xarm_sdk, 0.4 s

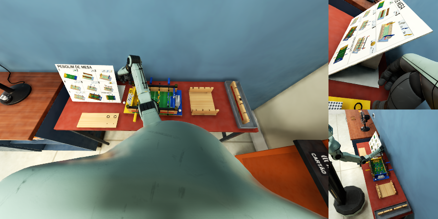R 656 421 111, 0 0 -100, 29 96 0, 36, tips 21 30 148, 31 85 150, 8 86 150, -13 48 80. Base. Head 10 62. Camera 92 12 807, 46 8 -88, 17 -99 0
arm.set_servo_cartesian([655.8, 420.7, 111.0, -180.0, -0.3, 163.1])
arm.set_gripper_position(268)
arm.move_thumb(20.7, 30.1, 148.5)
arm.move_index(30.6, 85.2, 149.7)
arm.move_middle(8.0, 85.9, 150.2)
arm.move_ring(-13.2, 48.2, 79.7)
base.move(0.0, 0.0, 0.0)
head.move(9.9, 62.1)

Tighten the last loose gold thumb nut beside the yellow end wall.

arm.set_servo_cartesian([667.0, 422.2, 109.7, -180.0, -0.1, 163.3])
arm.set_gripper_position(309)
arm.move_thumb(15.2, 23.6, 149.0)
arm.move_index(30.5, 85.6, 149.7)
arm.move_middle(8.0, 85.8, 150.2)
arm.move_ring(-13.3, 48.4, 79.0)
head.move(10.0, 62.1)
